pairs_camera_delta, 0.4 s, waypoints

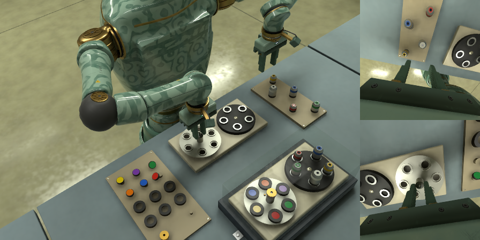R 63 42 1090, 8 67 74, -81 48 -34, 21. L 312 -197 1193, 8 66 74, -81 48 -34, 47. Camera 1764, -8 -67 -74

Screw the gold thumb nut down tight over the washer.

R: position x=+0 y=-5 z=-6 grip=+5 | L: position x=+0 y=+0 z=+0
